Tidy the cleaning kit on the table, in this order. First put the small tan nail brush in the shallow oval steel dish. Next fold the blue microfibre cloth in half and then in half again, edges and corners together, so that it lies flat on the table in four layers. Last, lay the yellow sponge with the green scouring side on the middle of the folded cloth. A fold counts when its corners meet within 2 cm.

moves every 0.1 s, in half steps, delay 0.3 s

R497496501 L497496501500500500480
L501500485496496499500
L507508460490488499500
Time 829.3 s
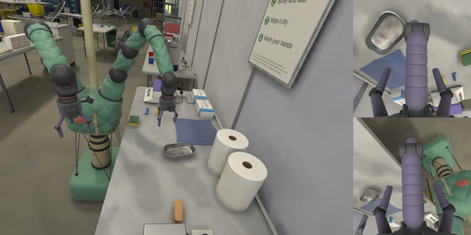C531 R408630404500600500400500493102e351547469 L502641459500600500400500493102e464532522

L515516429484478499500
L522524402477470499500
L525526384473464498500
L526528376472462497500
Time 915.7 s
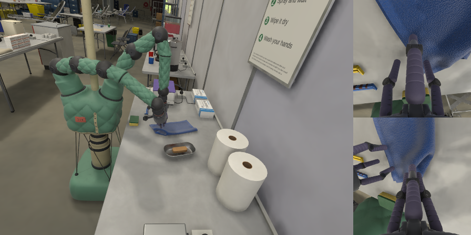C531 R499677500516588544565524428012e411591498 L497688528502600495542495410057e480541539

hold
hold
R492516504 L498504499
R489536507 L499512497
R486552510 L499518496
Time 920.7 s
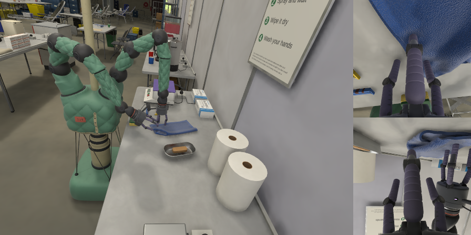C531 R487674496587548509462554576067e384574500 L497691527502600495543494410057e480545538

R506526519
R505512510501502498500
hold
hold
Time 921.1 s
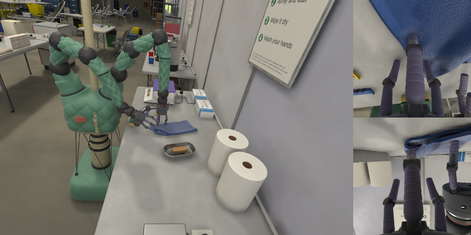C531 R489680501589546499478544587067e387579507 L497691527502600495542494410057e480545538

R497496501
R499498502
R506502500
R517510499
R526512498
R528512499
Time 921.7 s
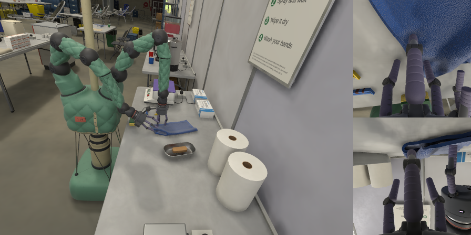C531 R489681501589545498479544587067e387580508 L497691527502600495542494410057e480545538

R528504499
R526502498
R526498498
R526498498
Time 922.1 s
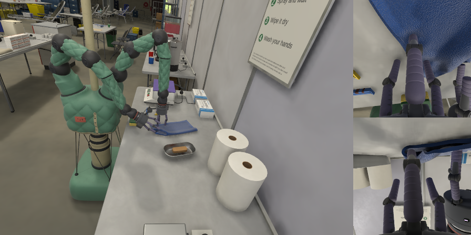C531 R494683500589545499479544587067e390583508 L497691527502600495542494410057e480545538

R523498499
R523496499
R517496499
hold
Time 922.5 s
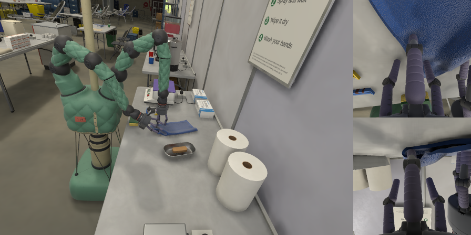C531 R498683500589545499479544587067e393585508 L497691527502600495543494410057e480545538

R502496501
hold
hold
R499488502500500494500
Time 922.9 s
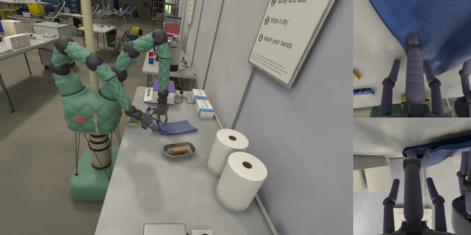C531 R501683500589545499479544587067e394586508 L497691527502600495543494410057e480545538

R500478500500500487500
R500470500500500481500
R503468499499500479500
R504472501499500479500
R504474499498500480500
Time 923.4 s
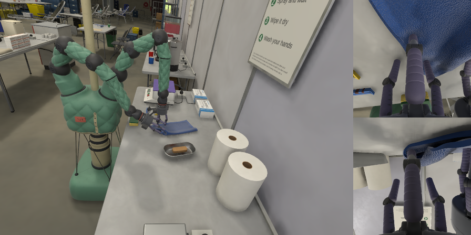C531 R501680500591540499481545587067e393586508 L497691527502600495543494410057e480544538

R502482501
hold
hold
hold
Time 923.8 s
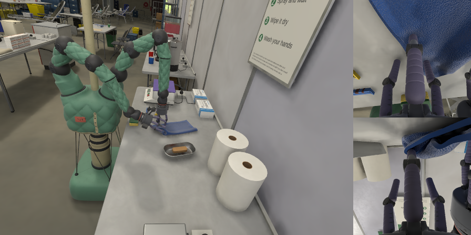C531 R502677500595530498486548587067e392588508 L497691527502600495543494410057e480545538

R499496502
hold
hold
R499496502
R501496503
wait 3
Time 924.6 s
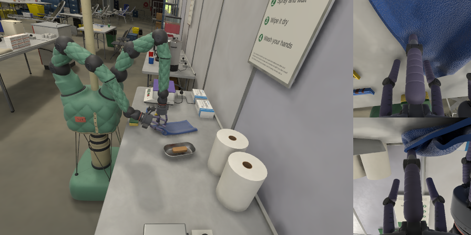C531 R502676500596530498487548587067e392588508 L497691527502600495543494410057e480545538

R501500492
R503504484
R505508478
R503508478
R502508480
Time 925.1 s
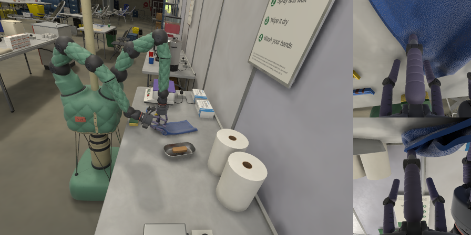C531 R503677498596529498487548587067e393588507 L497691527502600495543494410057e480545538

R503508478
R502512482
R502512482
hold
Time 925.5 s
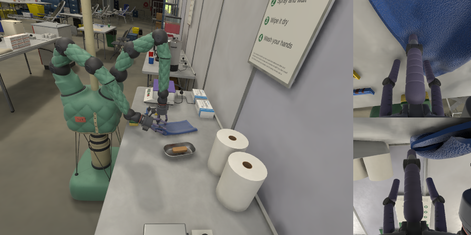C531 R504679495596529498487548587067e393591505 L497691527502600495543494410057e480544538

R500502494
hold
hold
hold
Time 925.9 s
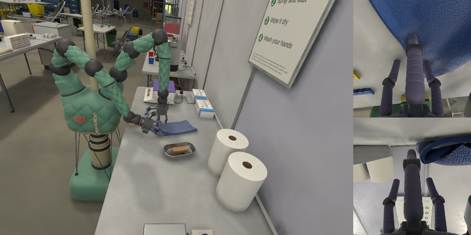C531 R504681492596530498487548587067e394593503 L497691527502600495543494410057e480544538

R479496501
R458496499
R443494500
R440494503
R446496516
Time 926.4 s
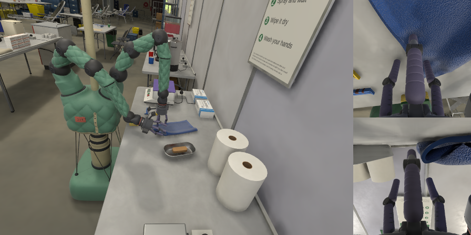C531 R502680492595530498487548587067e392592502 L497691527502600495543494410057e480544538

R453498527
R463500536
R471500537
R483500526
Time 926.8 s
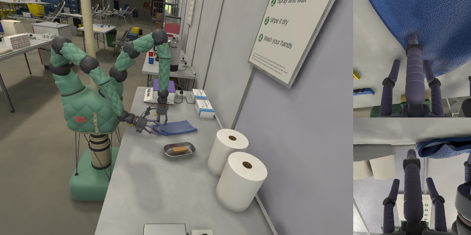C531 R492680494595530498487548587067e388588502 L497691527502600495543494410057e480545538

hold
hold
R497498503
hold
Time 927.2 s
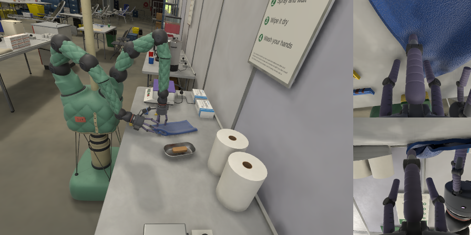C531 R489680498596529498487548587067e387587504 L497691527502600495543494410057e480545538

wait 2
R508500502
R518504504
R526508504
R528508505
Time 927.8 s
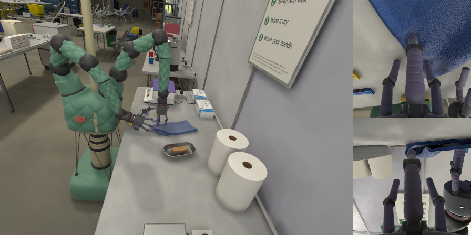C531 R489681498596530498487548587067e387587504 L497691527502600495543494410057e480545538

R526504504
R522500503
R520500502
R519498500
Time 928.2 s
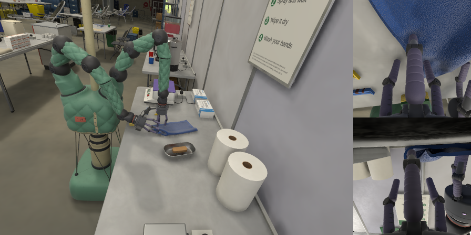C531 R493682499596530498487548587067e390590505 L497691527502600495543494410057e480545538

R521496501
R518498502
R519496500
R517498499
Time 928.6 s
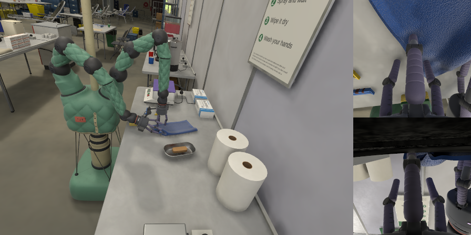C531 R497683499596529498487548587067e392591506 L497691527502600495543494410057e480545538

R513498500
hold
hold
hold
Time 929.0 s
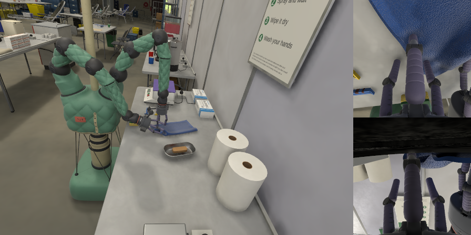C531 R500683499596530498487548587067e393593506 L497691527502600495543494410057e480545538

R485496501
R472494501
R461492502
R462486500499500502500
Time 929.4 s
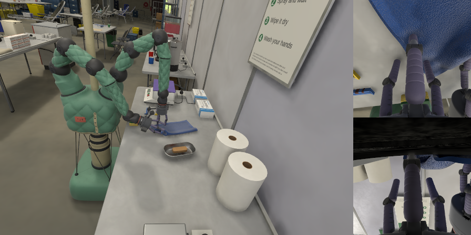C531 R500683499595530498487548587067e393592507 L497691527502600495543494410057e480545538

R473472500500500506500
R485460499501500509500
R511460499500500513500
R530474499500500513500
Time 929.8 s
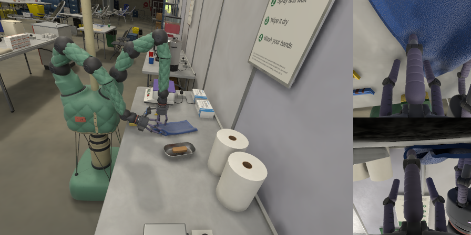C531 R495681499595531498486548587067e390588506 L497691527502600495543494410057e480545538

R544488500500500513500
R544496500501500511500
R531496502
R515496501501500504500
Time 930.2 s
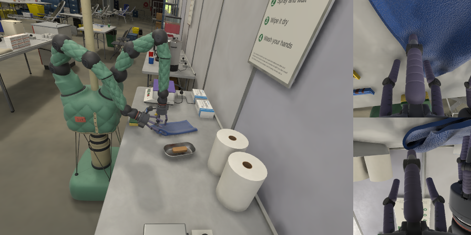C531 R498676498593537498483546587067e390583507 L497691527502600495543494410057e480545538

hold
hold
R497496501
hold
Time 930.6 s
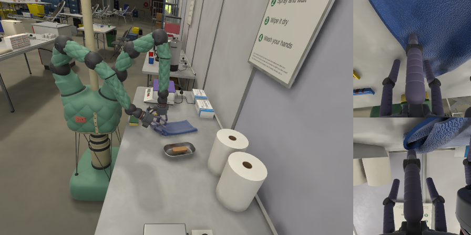C531 R503676498591541499481545587067e393583508 L497691527502600495543494410057e480544538

hold
hold
R497496501
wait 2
R500500494
R502504486
R504506480
R503508478
R501506477
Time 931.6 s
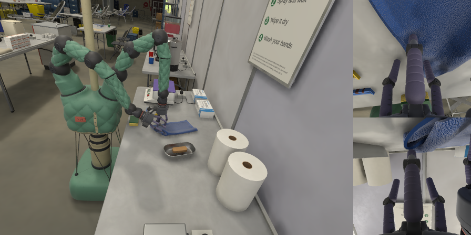C531 R503677498591541499481545587067e393584507 L497691527502600495543494410057e480545538

R501504477
R499502477
R501504479
R499500485
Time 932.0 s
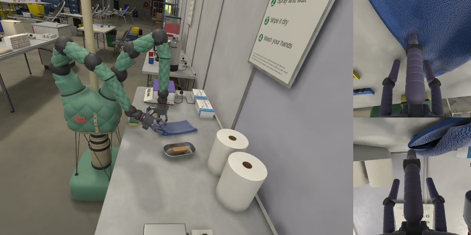C531 R503678494591541499481545587067e393586504 L497691527502600495543494410057e480544538

hold
hold
hold
R500484513499500504500
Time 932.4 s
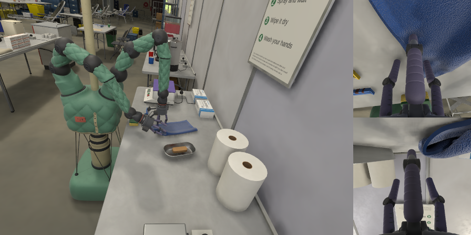C531 R504679490591541499481545587067e393587502 L497691527502600495543494410057e480544538

R502472526499500510500
R501470540499500515500
R502482547501500515500
R501502542501500511500
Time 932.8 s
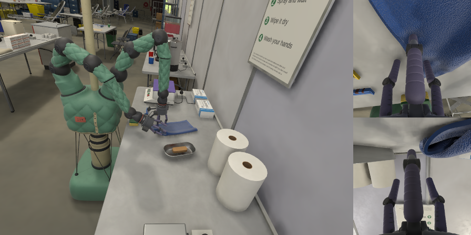C531 R504677491590543499480545587067e393585503 L497691527502600495543494410057e480544538

R500514532499500508500
R498524518
R497528510
R497528501
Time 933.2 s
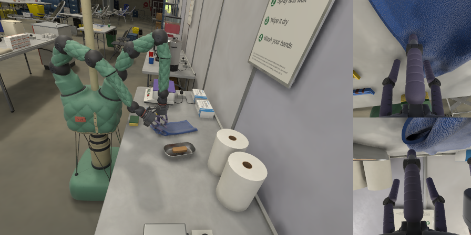C531 R504677498587549498477544587067e394581508 L497691527502600495543494410057e480545538

R499524497
R499514489
R499506485
R498498480
